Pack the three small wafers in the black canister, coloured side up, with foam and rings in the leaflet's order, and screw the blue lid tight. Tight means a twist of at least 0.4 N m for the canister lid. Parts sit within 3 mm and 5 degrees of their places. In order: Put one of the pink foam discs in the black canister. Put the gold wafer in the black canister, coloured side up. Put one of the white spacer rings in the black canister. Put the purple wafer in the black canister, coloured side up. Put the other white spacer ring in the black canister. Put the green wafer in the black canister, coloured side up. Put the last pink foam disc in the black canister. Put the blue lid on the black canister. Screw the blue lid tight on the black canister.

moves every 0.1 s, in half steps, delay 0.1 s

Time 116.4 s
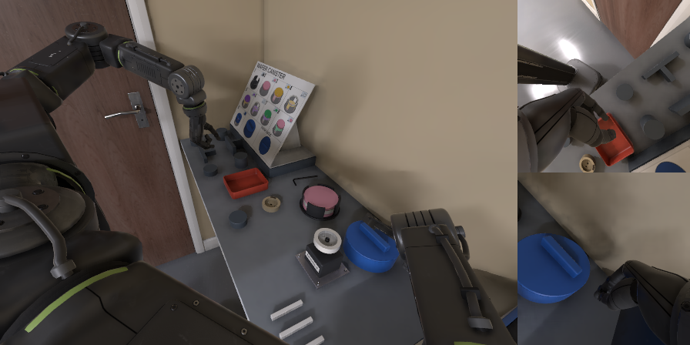C536 R577610317500600499586501551000t512541602i518540605m505542605r490542602l477544592e522547241 L466588414561571534562430535009t513476605i513446605m506463563r492466555l482467550e388521428

R496492501t504521488i498487493m499493496r500502500l500501500
R495482505t502503497i498498498m498502499r499509501l500505500
R492468516t501482502i500515501m498514500r500513500l499514500
R485454532501500498500t502476503i501519501m500517500r500514500l500516500
R475454558t502477503i500515501m500514501r501509499
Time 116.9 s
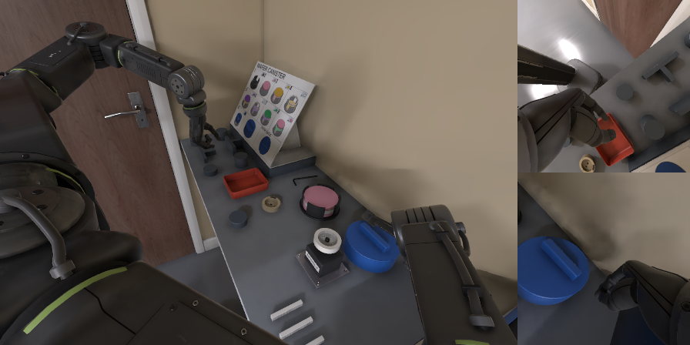C536 R577608318500600499586501551000t511540601i518544605m503547605r489550603l477550592e522547241 L466588414561571534562430535009t513476605i513446605m506463563r492466555l482467550e388521428

R465466583i500510500m500508500r500508500l501507499
R460484596m500503500
R461498594l500502500
R471512573e521506559
R480526544
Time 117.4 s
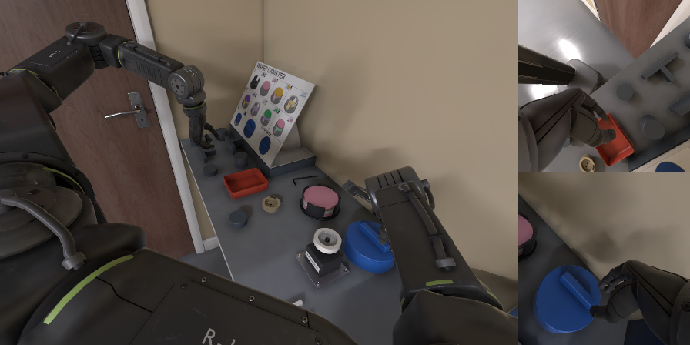C536 R571603333501600500586500551031t513517604i518561605m503561605r489562603l477563592e526547250 L466588414561571534562430535009t513476605i513446605m506463563r492466555l482467550e388521428

R491536521t500502500i500499500r500496500l500496500
R494540508t500509499i500495499m500498500
R496534501t500502500i500497500l500499500
Rt500505499i500497499l500499500
Rt501512497i500493499m500496499
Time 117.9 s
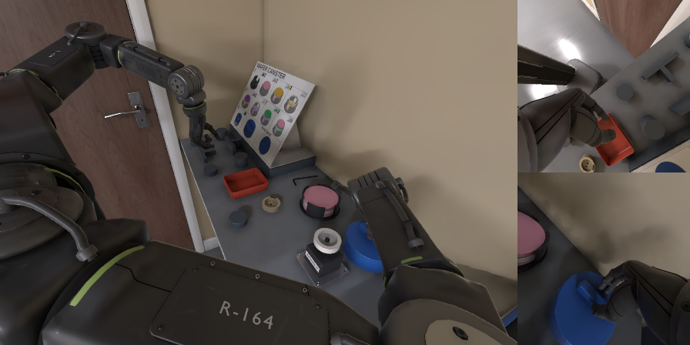C536 R569609339501600500586500551024t513522604i518558605m503560605r489558603l477560592e527549256 L466588414561571534562430534009t513476605i513446605m506463563r492466555l482467550e388521428

Rt500501500i500499500m500499500
Rt501506499i500497500m500497500r500495500l500495500
Rt501515495i499491498m500495499l500495500
Rt503526488i499484495m500491497r500495500l500495500
Rt503523489
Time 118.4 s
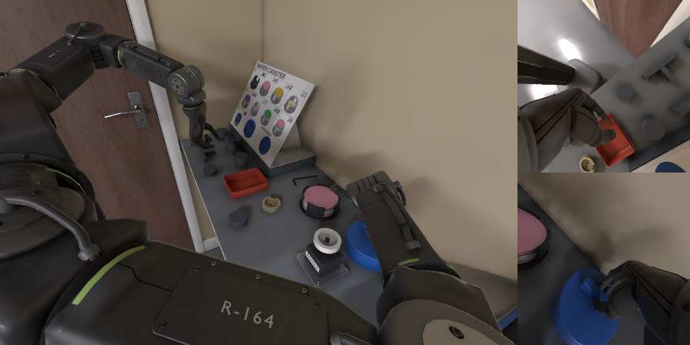C536 R569610339501600500586500551013t513529603i518555605m504556605r489555603l477556592e527550256 L466588414561571534562430535009t513476605i513446605m506463563r492466555l482467550e388521428

Rt503523489i499483494m500493498r501494498l500497500
Ri499482493
Rt503523489m500492498l500497500
Rt503524488
hold
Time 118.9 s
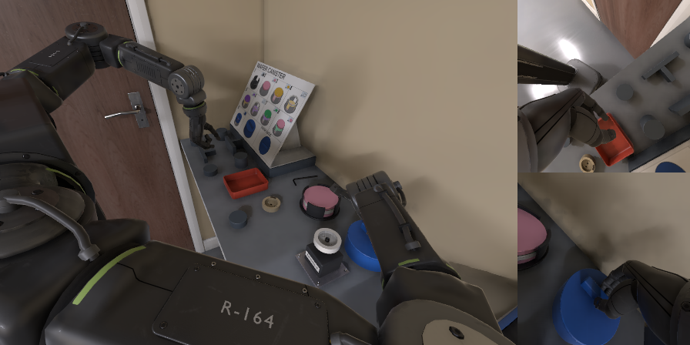C536 R569611339501600500586499551010t514531603i516554605m503553604r490551602l477552592e527550256 L466588414561571534562430535009t513476605i513446605m506463563r492466555l482467550e388521428

hold
R498488499500498500500i501482493m501494497r500498499
R498472500500496500500
R494446508500492500500
R488424517500488500500
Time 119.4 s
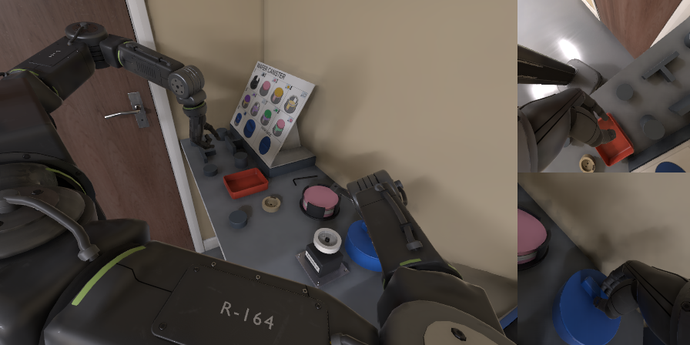C536 R569609339501600500585499552010t514531603i516554605m503553604r490551602l477551592e527549255 L466588414561571534562430535009t513476605i513446605m506463563r492466555l482467550e388521428

R478412534500480500500t501524488i501481493r500499500
R469414551500476500500
R453434577500472500500
R442452601500472500500e517486576
R432474618500470500500e517488593
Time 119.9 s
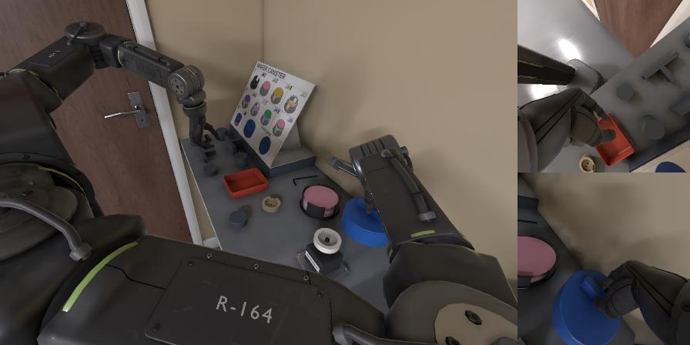C536 R565594347501600500578499563010t514531603i516554605m503553604r490551602l477551592e528545258 L466588414561571534562430534009t513476605i513446605m506463563r492466555l482467550e388521428

R428486625500470500500
R427498623500472500500
R433502611500476500500
R447514587502480500500
R463522559502486500500t500524488
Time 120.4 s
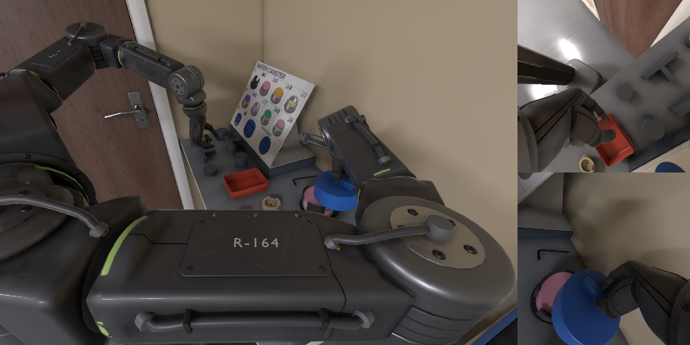C536 R552591371500600499564500577010t514531603i516554605m503553604r490551602l477551592e531544277 L466588414561571534562430535009t513476605i513446605m506463563r492466555l482467550e388521428

R479524532
R489520513
hold
R498506499
hold
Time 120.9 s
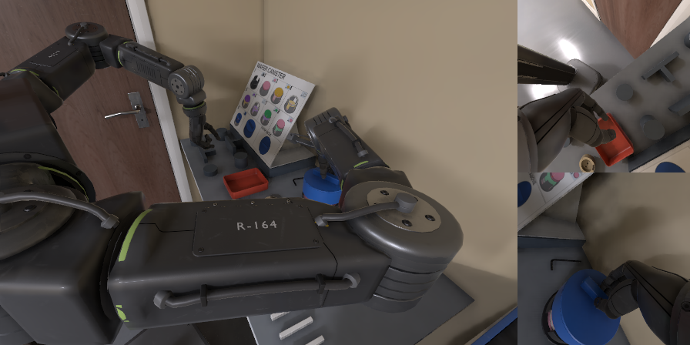C536 R547596379500600500559500581010t513531603i516554605m503553604r490552602l477551592e530547284 L466588414561571534562430535009t513476605i513446605m506463563r492466555l482467550e388521428

hold
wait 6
R499500496
R497504497
R497510497
R498512499
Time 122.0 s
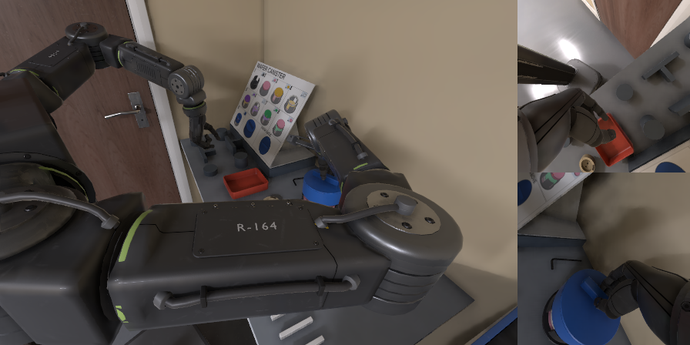C536 R547597379500600500559500581010t513531603i516554605m503553604r490552602l477551592e530547284 L466588414561571534562430535009t513476605i513446605m506463563r492466555l482467550e388521428

R498514499
R498514499500498500500
R498514499
R498512499
R498512499500500500500t500523489r499498499
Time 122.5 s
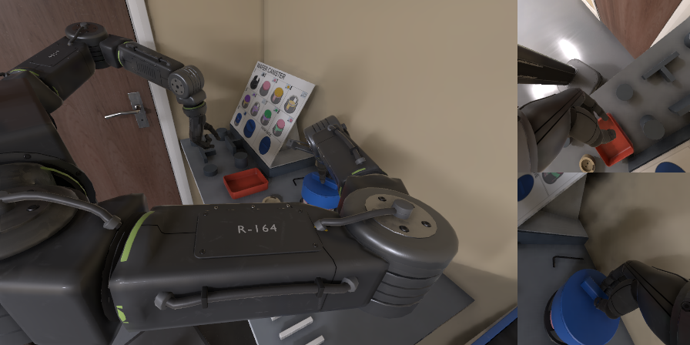C536 R547600379500600500558500581010t513531603i516554605m503553604r490552602l477551592e530549284 L466588414561571534562430535009t513476605i513446605m506463563r492466555l482467550e388521428

R497514497
R497514497
R497514497
R497512497
R498514499
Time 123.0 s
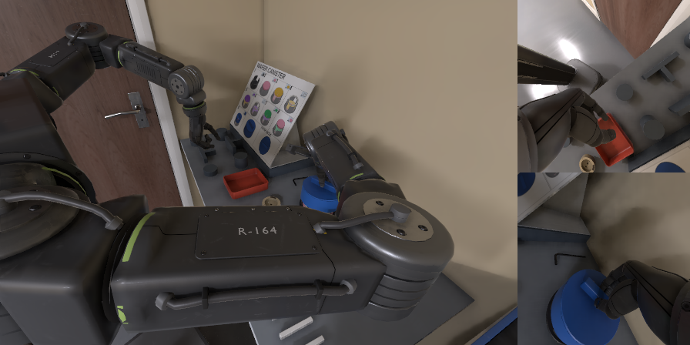C536 R547603379500600500559500581010t512531603i516554605m503553604r488552602l477551592e530550284 L466588414561571534562430535009t513476605i513446605m506463563r492466555l482467550e388521428

R498514499
R498514499
R497512497
R497512497e499502506
R497512497e499502506
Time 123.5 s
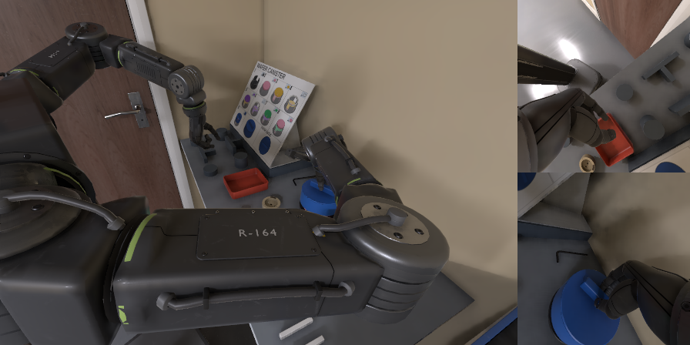C536 R546606378500600500559500581010t512531603i516554605m503553604r488552602l477551592e530552284 L466588414561571534562430535009t513476605i513446605m506463563r492466555l482467550e388521428

R498514499e499502504
R498512499
R498514499
R500512498
R500498498
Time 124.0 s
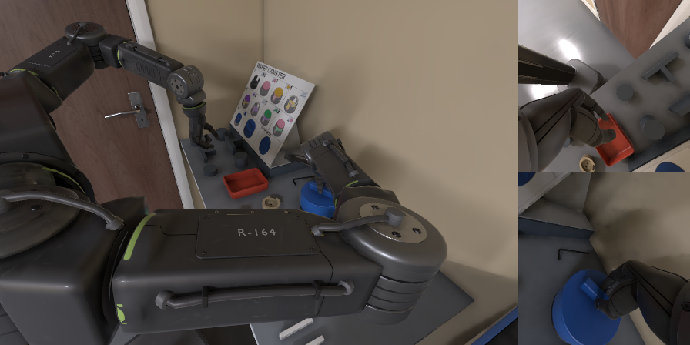C536 R546608378500600500559499581010t512530603i516553605m503553604r488552602l477551592e530552284 L465588414562571534562430535009t513476605i513446605m506463563r492466555l482467550e388521428

hold
hold
hold
hold
hold
R498504500500510500500
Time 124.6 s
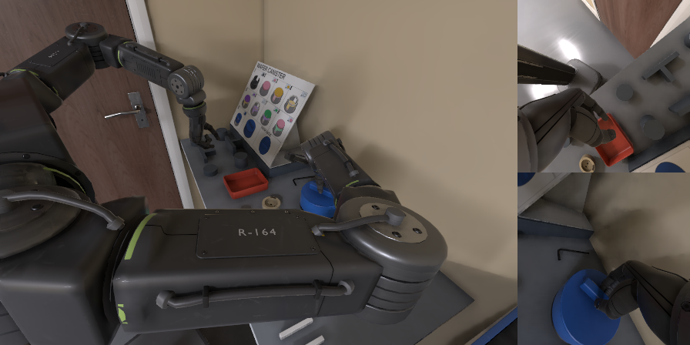C536 R546608378500600500559500581010t512530603i516553605m503553604r488552602l477551592e530552284 L465588414561571534562430535009t513476605i513446605m506463563r492466555l482467550e388521428

R498508500500522500500
R498510500500546500500
R500512500498570500500t503525488i501483493r501498500
R500512502496596507500e488502567
R503512503493614514500i500485494e483474591
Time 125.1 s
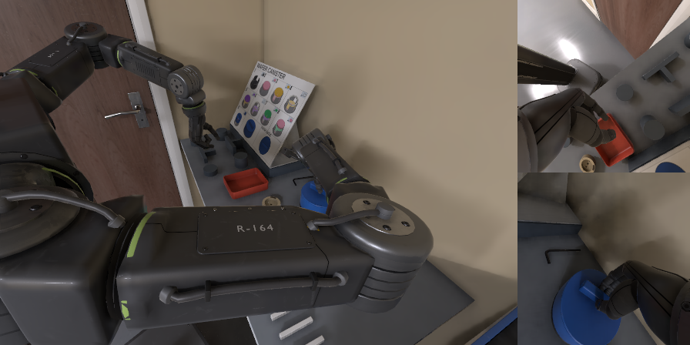C536 R546608379500600500578500563010t510530603i518552604m503554604r489555603l477551592e529553287 L465588414562571534562430535009t513476605i513446605m506463563r492466555l482467550e388521428

R505512503494626518500t505525488i499487495r500495498e477446607
R504514501495630522500e468430615
R506514499499632523500e459424611 Le500500500
R505512497503630522500t506526487i499486495r501495499e451430605
R505512497506618517500e452446588
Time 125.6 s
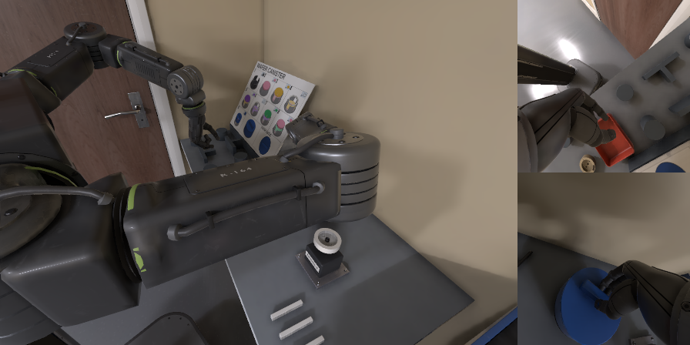C536 R547608379486599503597514482010t511529603i518552604m503553604r489553602l477548591e525543307 L465588414562571534562430534009t513476605i513446605m506463563r492466555l482467550e388521428

R503510497507602511500e456466573
R501510498506578507500e464482556
R500510498505554503500t504521491i499489496m500496499r501497499l500503501e473488542
R500504500502532501500t501508498i500497499m500498500r500499500l500501500e481492523
R500496500t500499500i500501500m500501500r500501500
